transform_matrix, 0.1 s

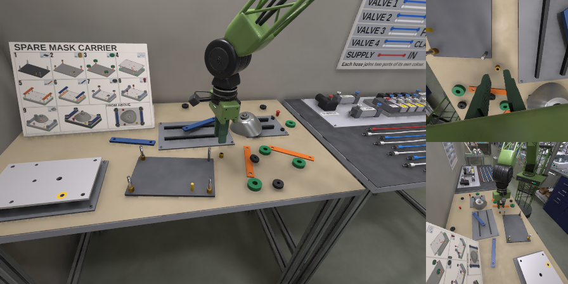R 897 124 70, 0 1 -100, 86 -51 0, 26. Base. Camera 577 558 446, 51 -64 -58, -75 -65 6
matrix: 0.513 0.858 0.003 0.897 0.858 -0.513 0.010 0.124 0.010 -0.003 -1.000 0.070; gripper: 0.026
base: 0.000 0.000 0.000

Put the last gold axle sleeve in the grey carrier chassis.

matrix: 0.512 0.859 -0.004 0.890 0.859 -0.512 0.006 0.116 0.003 -0.007 -1.000 0.043
